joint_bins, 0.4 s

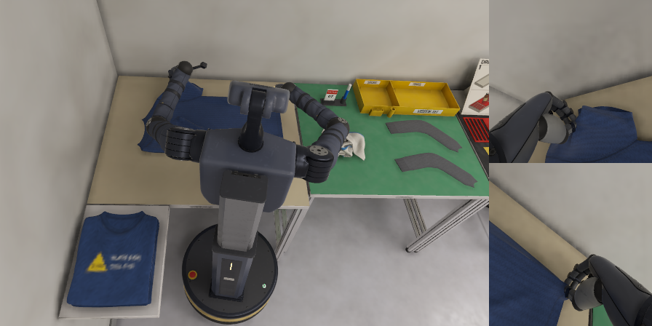R joints 66 25 -79 72 40 -53 48, 694 -108 49, 7 1 -100, 98 16 7, 0, tips 16 43 121, 21 58 125, 4 57 124, -13 55 122, -28 56 109. L joints 43 31 -25 74 12 -77 46, 682 391 81, 5 3 -100, -82 -56 -6, 0, tips 16 -47 122, 21 -60 125, 5 -58 125, -13 -55 122, -27 -57 109. Torso joints 719. Base. Camera -618 9 1338, 57 0 -82, 12 -99 9

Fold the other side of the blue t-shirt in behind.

126 139 130 152 114 122 141 0 128 128 128 128 128 128 128 128 128 128 128 128 128 128 128 115 144 134 166 144 121 114 0 128 128 128 128 128 128 128 128 128 128 128 128 128 128 128 128 128 128 128
